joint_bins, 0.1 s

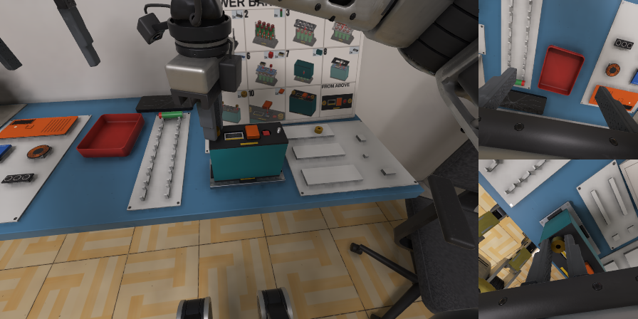R joints 102 13 -80 97 -77 101 -163, 377 8 126, 0 0 -100, 93 -36 0, 19. L joints 111 44 -81 83 -76 115 -136, 463 250 214, 0 0 -100, 0 100 0, 110. Torso joints 279. Base. Camera 118 -8 327, 67 -7 -74, -11 -99 0

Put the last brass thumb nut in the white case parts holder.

130 128 128 127 130 129 137 35 128 128 128 128 128 128 128 255 128 128 128 128
